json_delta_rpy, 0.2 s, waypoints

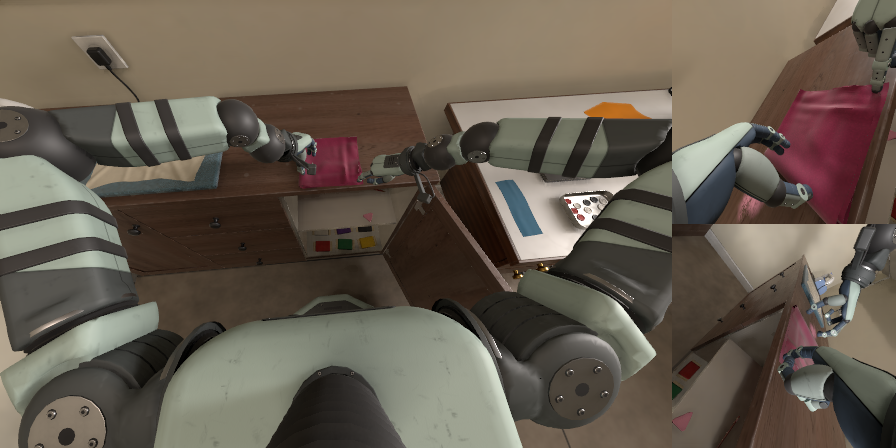R 479 -160 808, 25 -2 -97, 31 95 6, 0, tips 28 66 79, 24 92 101, 5 34 54, -8 32 49. L 533 34 844, 6 -6 -100, -91 40 -8, 52, tips 12 -7 105, 20 -71 105, 5 -72 105, -8 -34 56. Camera 115 -6 1327, 42 -4 -91, -9 -100 0

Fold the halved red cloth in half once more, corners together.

{"right": {"position": {"x": -0.3, "y": -0.4, "z": -1.9}, "rotation": {"roll": -0.3, "pitch": 0.2, "yaw": 0.2}, "thumb": {"thumb_x": -1.0, "thumb_y": -0.3, "thumb_z": 1.4}, "index": {"index_x": 0.1, "index_y": -1.3, "index_z": 0.4}, "middle": {"middle_x": 0.0, "middle_y": 0.0, "middle_z": -0.1}, "ring": {"ring_x": 0.0, "ring_y": 0.0, "ring_z": -0.1}}, "left": {"position": {"x": 5.5, "y": 7.3, "z": -1.7}, "rotation": {"roll": 1.3, "pitch": 1.3, "yaw": 10.0}, "grip": 0.75, "thumb": {"thumb_x": 0.0, "thumb_y": 6.0, "thumb_z": 0.0}, "index": {"index_x": 0.0, "index_y": -6.0, "index_z": 0.0}, "middle": {"middle_x": 0.0, "middle_y": -6.0, "middle_z": 0.0}, "ring": {"ring_x": 0.0, "ring_y": 0.8, "ring_z": -0.7}}}
